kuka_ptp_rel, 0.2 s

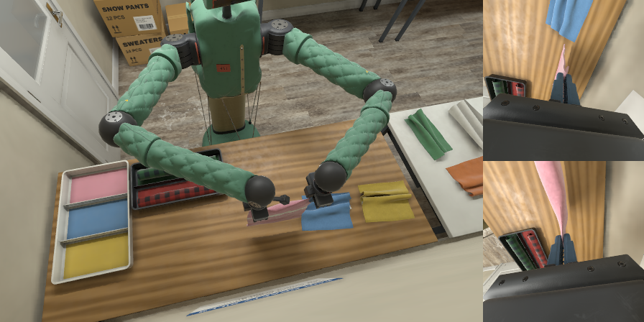R joints 107 26 -97 83 -76 92 -34, 873 -56 395, 0 0 -100, 100 0 0, 4. L joints 97 35 -82 87 95 -102 143, 872 156 393, 0 0 -100, 100 0 0, 4. Torso joints 690. Base. Camera 1080 -156 1272, -42 9 -90, 21 98 1

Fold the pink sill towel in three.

R: GRIP(4.4)
L: GRIP(4.3)
